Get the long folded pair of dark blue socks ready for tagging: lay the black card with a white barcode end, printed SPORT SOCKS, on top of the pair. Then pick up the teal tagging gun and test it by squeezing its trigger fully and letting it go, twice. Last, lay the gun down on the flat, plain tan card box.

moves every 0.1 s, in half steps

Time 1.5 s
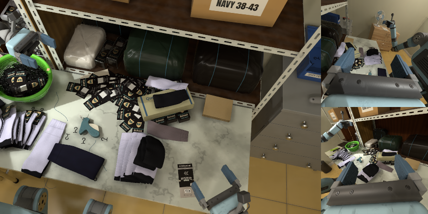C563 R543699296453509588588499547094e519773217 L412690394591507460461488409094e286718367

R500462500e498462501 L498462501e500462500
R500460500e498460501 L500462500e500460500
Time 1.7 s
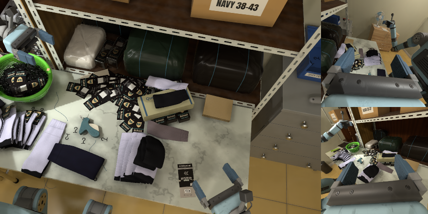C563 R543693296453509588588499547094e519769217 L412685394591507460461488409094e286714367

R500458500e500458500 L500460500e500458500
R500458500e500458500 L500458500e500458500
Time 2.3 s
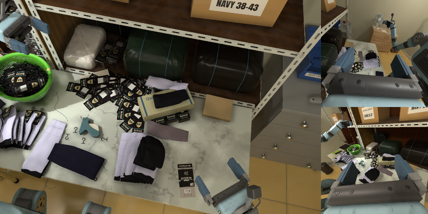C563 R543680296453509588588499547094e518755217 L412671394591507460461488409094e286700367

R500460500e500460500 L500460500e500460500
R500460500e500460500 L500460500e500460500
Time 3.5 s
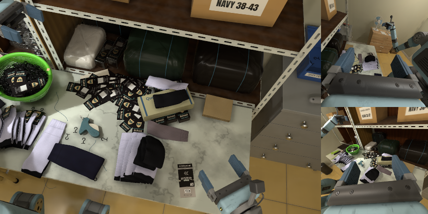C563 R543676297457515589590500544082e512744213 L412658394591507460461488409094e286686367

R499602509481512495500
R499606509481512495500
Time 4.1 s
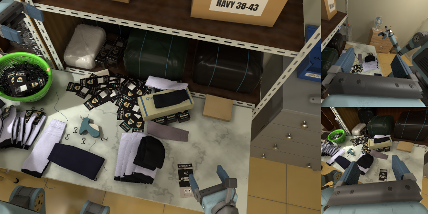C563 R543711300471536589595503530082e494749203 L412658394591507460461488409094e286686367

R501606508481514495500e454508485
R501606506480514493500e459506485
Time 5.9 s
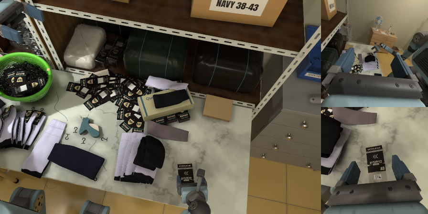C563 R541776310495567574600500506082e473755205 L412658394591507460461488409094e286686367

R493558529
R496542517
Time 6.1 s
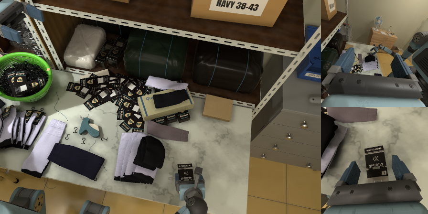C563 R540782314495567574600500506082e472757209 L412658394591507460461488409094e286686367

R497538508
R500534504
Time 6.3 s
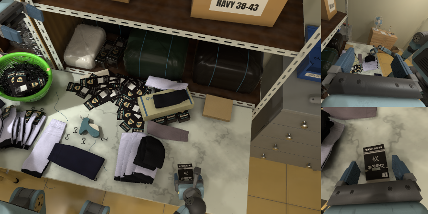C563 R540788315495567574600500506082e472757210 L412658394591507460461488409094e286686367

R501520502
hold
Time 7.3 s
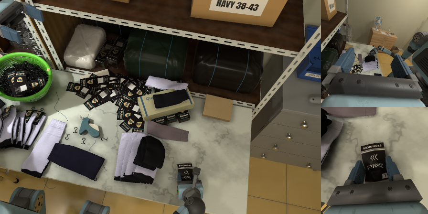C563 R540788315496567574600500506054e471757210 L412658394591507460461488409094e286686367

hold
hold
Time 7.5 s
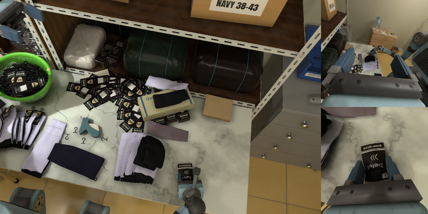C563 R540789315496567574600500506054e472757210 L412658394591507460461488409094e286686367

R500496500
R500476500e499502503
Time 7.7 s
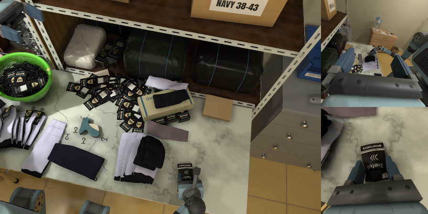C563 R540788315496567574600500506054e472757210 L412658394591507460461488409094e286686367

R500450500
R500430500
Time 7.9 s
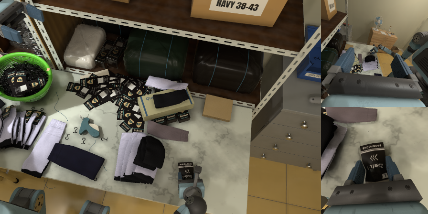C563 R540781315496567574600500506054e472757210 L412658394591507460461488409094e286686367

R500420500
R500432500e515496500
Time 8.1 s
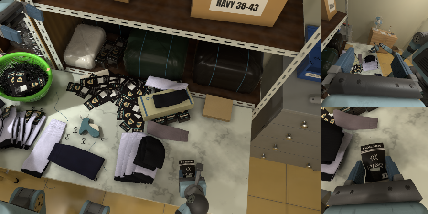C563 R540772315496567574600500506054e474756208 L412658394591507460461488409094e286686367

R500452500
R501476502
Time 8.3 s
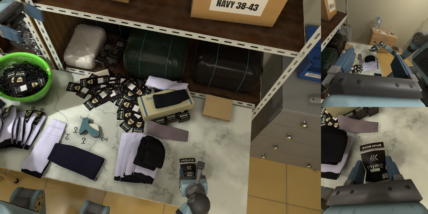C563 R540768315496567574600500506054e475756209 L412658394591507460461488409094e286686367

R501494502
hold
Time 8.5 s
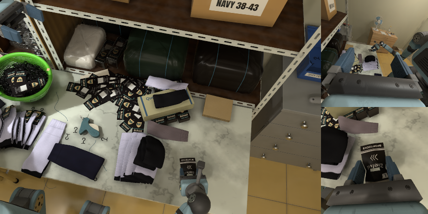C563 R540767315496567574600500506054e476756209 L412658394591507460461488409094e286686367

hold
hold
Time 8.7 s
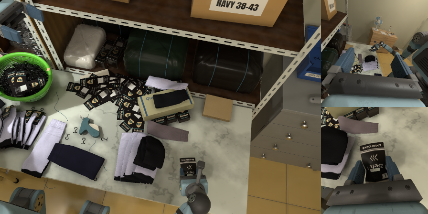C563 R540767315496567574600500506054e476756209 L412658394591507460461488409094e286686367

hold
R481476502500494500500
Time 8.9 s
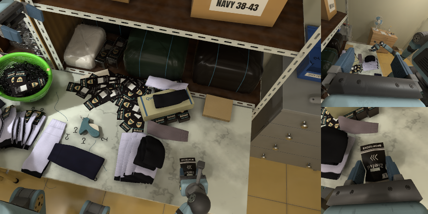C563 R540767315495567574600500506054e476756209 L412658394591507460461488409094e286686367

R460450504500488500500
R444436506500484500500
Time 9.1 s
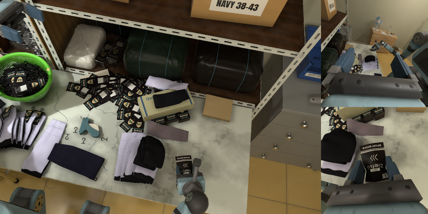C563 R534760316491567574599500512054e477755207 L412658394591507460461488409094e286686367

R434430508500480500500e514496496
R422438511500474500500e513498499
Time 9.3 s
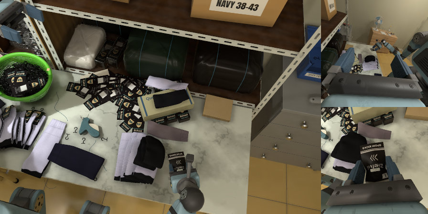C563 R526752317485567573598500520054e478755207 L412658394591507460461488409094e286686367

R410452512500470500500e509496496
R401472512500468500500e504496494
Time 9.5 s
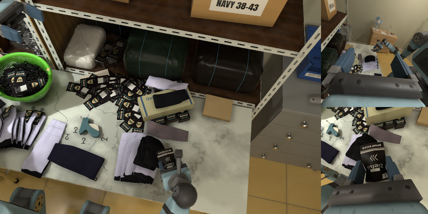C563 R516748318477567571595499531054e479755206 L412658394591507460461488409094e286686367

R396488511501466502500e498498496
R394496512501466502500e497500499
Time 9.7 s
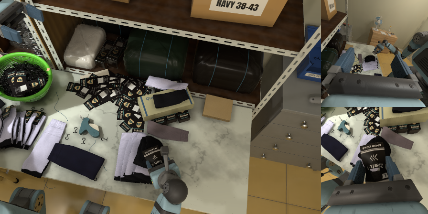C563 R507747319470567568592500540054e479754205 L412658394591507460461488409094e286686367

R394500512500466500500e498500501
R394502512500466500500e499502507
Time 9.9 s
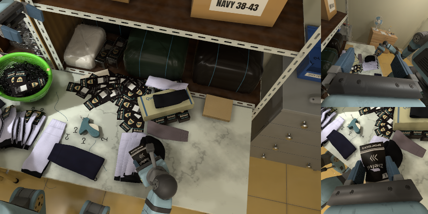C563 R492747321460567563584499554054e478754205 L412658394591507460461488409094e286686367

R394500510498466501500e501504513
R395500510498466501500e503506516
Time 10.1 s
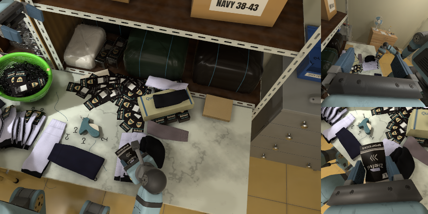C563 R481747322453568556576500564054e478755207 L412658394591507460461488409094e286686367

R396500511501466502500e503508523
R394502512501466502500e501510528
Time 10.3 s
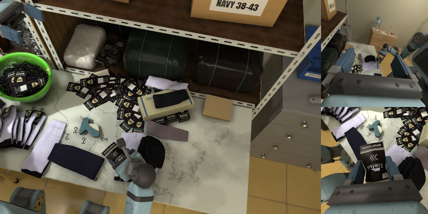C563 R469747323445567550568500574054e478756209 L412658394591507460461488409094e286686367

R395506510500466500500e499512533
R398516511500466500500e494512533
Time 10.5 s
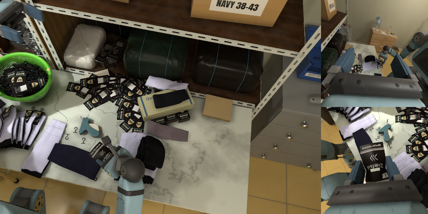C563 R458748324440567543558500582054e478757212 L412658394591507460461488409094e286686367

R403530511501466502500e489510531
R409544510501470502500e487508525
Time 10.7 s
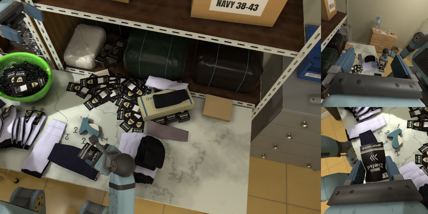C563 R447752326435567535547500588054e477758216 L412658394591507460461488409094e286686367

R418554507500474500500e486508519
R435548506500478500500e487506516
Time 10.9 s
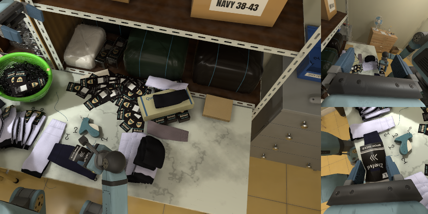C563 R439758326432567529539500592054e475759218 L412658394591507460461488409094e286686367

R454536504500484500500e490504513
R476520504500492500500
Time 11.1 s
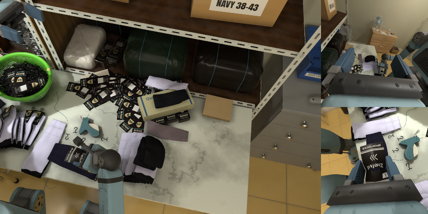C563 R434761327430567525534500594054e474759219 L412658394591507460461488409094e286686367

R492508501
hold
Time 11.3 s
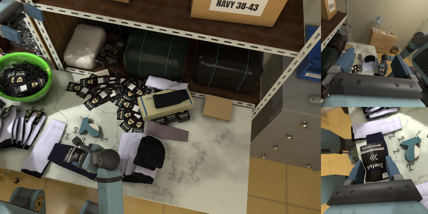C563 R434762327430567525534500594054e474760220 L412658394591507460461488409094e286686367

hold
hold
R482524508
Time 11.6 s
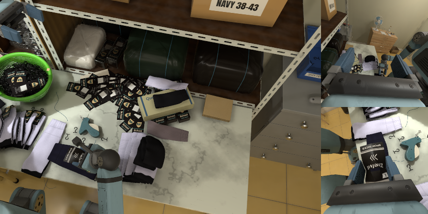C563 R434762327430567525534500594054e474760220 L412658394591507460461488409094e286686367

R463548516
R452560520e467506510
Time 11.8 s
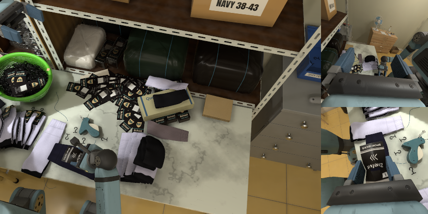C563 R430767328430567525533500594054e472760220 L412658394591507460461488409094e286686367

R450564521e463506511
R463554516e473504507
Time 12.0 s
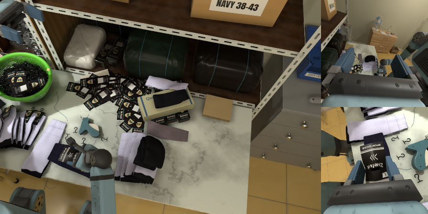C563 R426772330430567525533500594054e468761221 L412658394591507460461488409094e286686367

R478542509e484502504
R485536506e490500502
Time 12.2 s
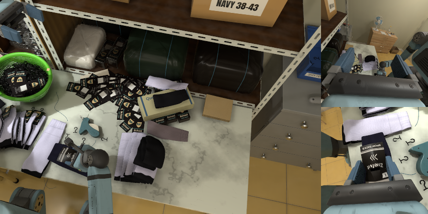C563 R421779332430567525533500594054e466761222 L412658394591507460461488409094e286686367

R489532505500500500519e492500501
R494520501
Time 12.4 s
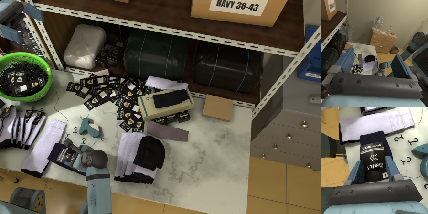C563 R420782332430567525533500594054e465761222 L412658394591507460461488409094e286686367

hold
R502500499
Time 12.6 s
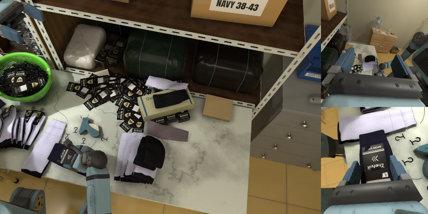C563 R420784332430567525533500594072e465761222 L412658394591507460461488409094e286686367

hold
hold
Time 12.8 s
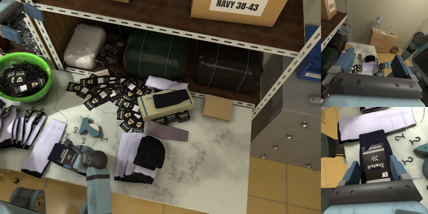C563 R420784332430567525533500594073e465761222 L412658394591507460461488409094e286686367

hold
R501470502
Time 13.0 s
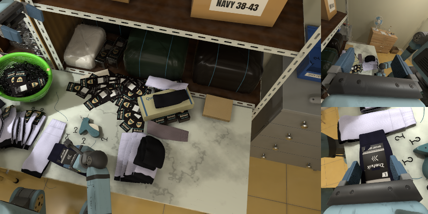C563 R420783332430567525533500594073e465761222 L412658394591507460461488409094e286686367

R504442509500502500500
R518448538500510500500e494506533
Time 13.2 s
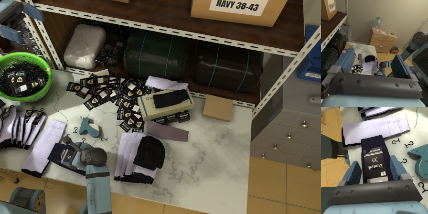C563 R421776334431567526535500594073e466761223 L412658394591507460461488409094e286686367

R536466569501518502500e487510551
R544480588501522502500e489508561
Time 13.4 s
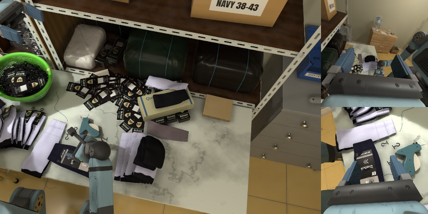C563 R426773343432566532542500591073e464762229 L412658394591507460461488409094e286686367

R545488592501524502500e491506565
R545490590501524502500e491504565
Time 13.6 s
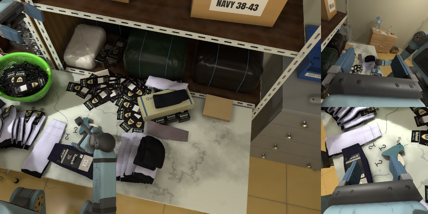C563 R431772353435566538550500586073e463763236 L412658394591507460461488409094e286686367

R542492584503524501500e493502561
R535494568503518501500e494500548
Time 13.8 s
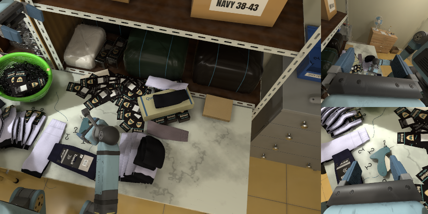C563 R435771362438565543557500582073e463763243 L412658394591507460461488409094e286686367

R523496544500512500500
R512498523
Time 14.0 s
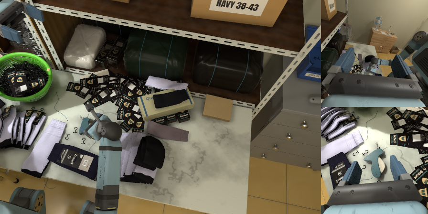C563 R437770366439565545560500580073e462763247 L412658394591507460461488409094e286686367

R503498507
R501500502502502499500
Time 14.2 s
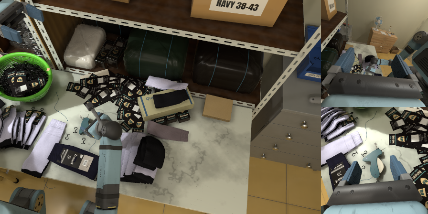C563 R437770367440565546560500580073e463763248 L412658394591507460461488409094e286686367

R500500500
hold
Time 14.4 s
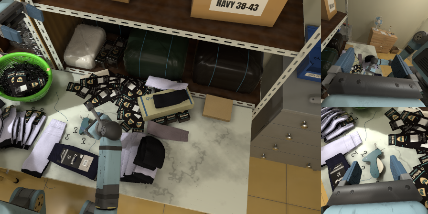C563 R438770367440565547561500579073e462763248 L412658394591507460461488409094e286686367

hold
R498530501500498500497
